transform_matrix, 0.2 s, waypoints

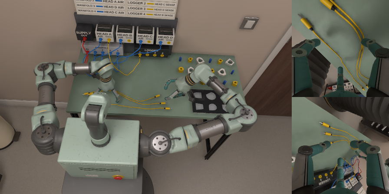R 396 -294 999, -1 54 -84, -1 84 54, 59, tips 0 -37 147, 33 18 147, -32 19 147. L 425 48 909, -7 0 -100, 100 -4 -7, 114, tips 0 67 146, 56 -32 147, -56 -32 147. Base. Camera -284 -134 2035, 53 -3 -85, 2 -100 5
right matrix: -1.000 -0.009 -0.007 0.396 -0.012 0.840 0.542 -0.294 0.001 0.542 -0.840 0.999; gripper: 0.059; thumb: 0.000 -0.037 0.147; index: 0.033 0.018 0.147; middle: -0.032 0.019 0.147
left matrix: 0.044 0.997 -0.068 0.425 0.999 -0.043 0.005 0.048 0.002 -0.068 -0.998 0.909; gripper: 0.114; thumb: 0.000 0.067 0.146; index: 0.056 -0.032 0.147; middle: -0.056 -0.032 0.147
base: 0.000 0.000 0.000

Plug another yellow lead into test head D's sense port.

right matrix: -1.000 -0.012 -0.003 0.396 -0.012 0.840 0.542 -0.294 -0.004 0.542 -0.840 0.999; middle: -0.033 0.019 0.147
left matrix: 0.061 0.996 -0.064 0.441 0.998 -0.061 0.006 0.039 0.002 -0.064 -0.998 0.909; gripper: 0.097; thumb: 0.000 0.062 0.147; index: 0.046 -0.026 0.147; middle: -0.045 -0.026 0.147
base: 0.000 0.001 0.000
